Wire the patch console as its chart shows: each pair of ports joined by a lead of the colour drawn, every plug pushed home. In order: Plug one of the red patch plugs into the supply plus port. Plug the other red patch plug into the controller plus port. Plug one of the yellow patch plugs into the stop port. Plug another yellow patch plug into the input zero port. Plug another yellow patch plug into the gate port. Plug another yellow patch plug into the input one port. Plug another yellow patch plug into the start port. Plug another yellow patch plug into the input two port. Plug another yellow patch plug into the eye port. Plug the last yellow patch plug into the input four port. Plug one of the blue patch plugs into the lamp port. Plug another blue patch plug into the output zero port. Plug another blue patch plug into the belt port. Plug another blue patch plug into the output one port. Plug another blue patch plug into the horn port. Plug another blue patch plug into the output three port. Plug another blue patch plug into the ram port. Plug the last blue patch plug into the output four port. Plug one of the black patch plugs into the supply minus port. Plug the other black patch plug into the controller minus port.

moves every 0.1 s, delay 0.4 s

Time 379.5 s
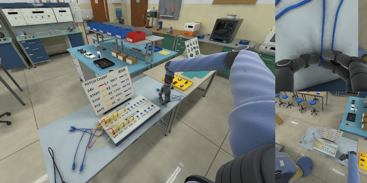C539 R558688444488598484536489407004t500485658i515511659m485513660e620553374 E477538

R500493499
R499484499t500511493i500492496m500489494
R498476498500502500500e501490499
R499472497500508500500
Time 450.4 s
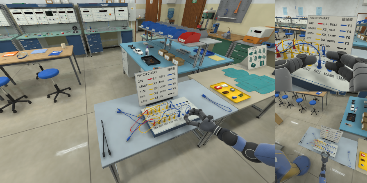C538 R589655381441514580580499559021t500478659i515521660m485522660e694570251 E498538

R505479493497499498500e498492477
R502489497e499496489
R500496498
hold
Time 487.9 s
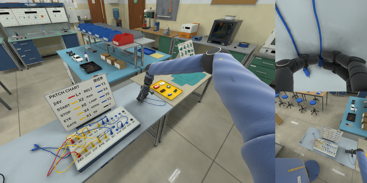C539 R509688450479598503440489421006t500483659i515509660m485514660e588553369 E498538

Rt500505498m500495498
Ri500497499
hold
Rt500506497i500496498m500493497
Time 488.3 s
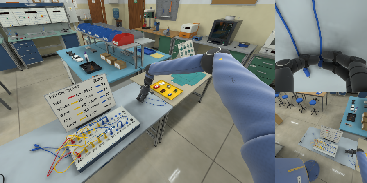C539 R509688450479598503440489421004t500485658i515510659m485513660e588553369 E498538

hold
hold
Rt500508496i500495497m500492496
hold
hold
Rt500509495i500494497m500491496
hold
Rt500510494i500493496m500490495
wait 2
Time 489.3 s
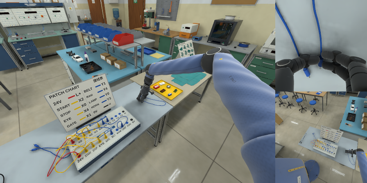C539 R509688450479598503440489421004t500485658i515510659m485513661e588553369 E498538

R499497499t500511493i500492496m500489494
R499493499
R499484498t500512493m500488494
R499475497499502499500
R498468495498506497500t500514492i500491495m500487493
R496464492496511495500e489479501
R494466489493517493500
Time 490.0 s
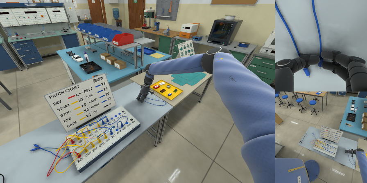C539 R509687449479598503440489421003t500485658i515509659m485513661e588553369 E498538

R492468488490521491500t500515491i500490494m500485492
R490470486488524490500
R490469486487526490500
R491470484485527492500e459490504
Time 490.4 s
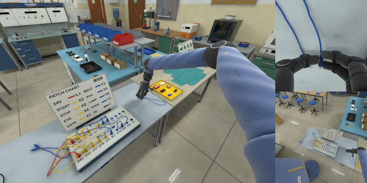C539 R509675448483599502432490427003t500486659i515509659m485513661e588544368 E498538

R492471483485527493500e458483502
R492472482484527495500e461480500
R491475480483527497500e469488500
R492477478483527498500e482494500
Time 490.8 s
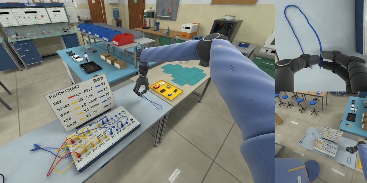C539 R506661442494599490410491457003t500486659i515509659m485513661e577539370 E498538

R491481475484527500500e499494499
R490482473484527502500e518503499
R490483471484527504500e536515499
R490485472484527506500e553526497
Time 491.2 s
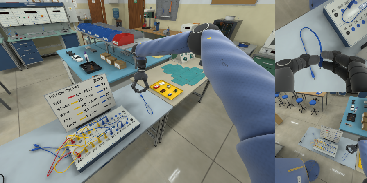C539 R503651435494596472401492494003t500486659i515509659m485513661e566530370 E498538

R491486473486526508500
R492489474487524509500
R493491475488523509500
R492494474490523510500
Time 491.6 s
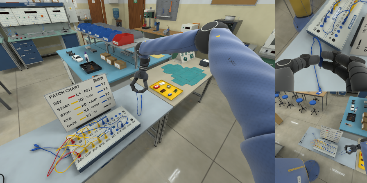C539 R498642423475586456409495540003t500486659i515509659m485513661e576530368 E498538

R491496473491523511500
R490498473491524512500
R490500473492523513500e559561459
R491501473494523513500e553556458
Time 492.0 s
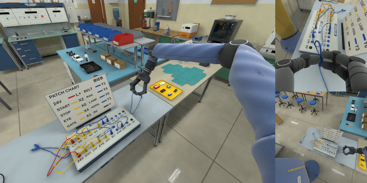C539 R494637412450574455430496571003t500486659i515509659m485513661e605547363 E498538

R491500474495522513500
R492503475496522513500
R492504476497523514500
R493506476498523514500
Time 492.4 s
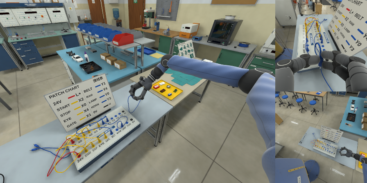C539 R490636402429562466455498589003t500486659i515509660m485513661e632572349 E498538

R495508477499522514500
R495511478500522514500
R495515480501521513500e516539457
R495519481502520512500e510538461
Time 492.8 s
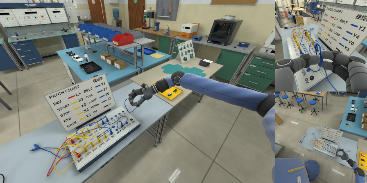C539 R485637391411544493491499600003t500486659i515509660m485513661e650593330 E498538

R496525485502516509500
R498532489502512507500
R497536492
R495535493501503502500
